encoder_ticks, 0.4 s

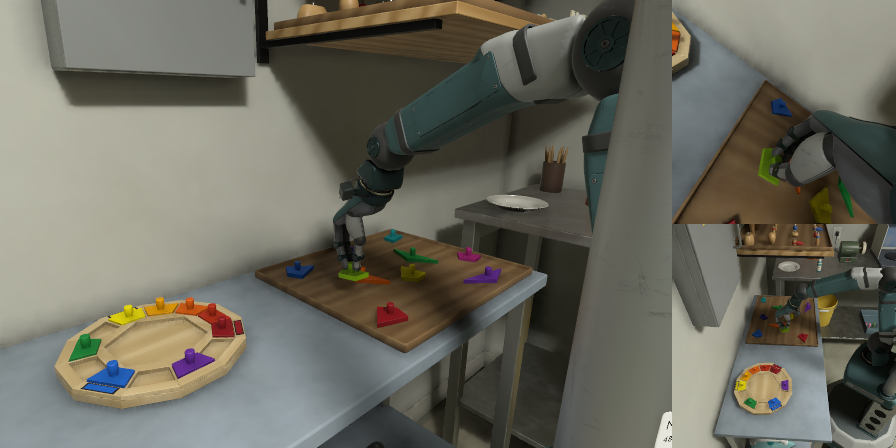R joints -19 6 110 36 0, 520 171 74, -13 -5 -99, 94 32 -14, 6, tips 15 35 124, 24 57 125, 6 53 124. Torso joints 395. Base. Camera -216 356 367, 94 -20 -28, -20 -98 1
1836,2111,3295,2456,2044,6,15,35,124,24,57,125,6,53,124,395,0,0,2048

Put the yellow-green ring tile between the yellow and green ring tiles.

1835,2107,3288,2468,2045,0,16,38,123,23,53,124,6,54,124,395,0,0,2048
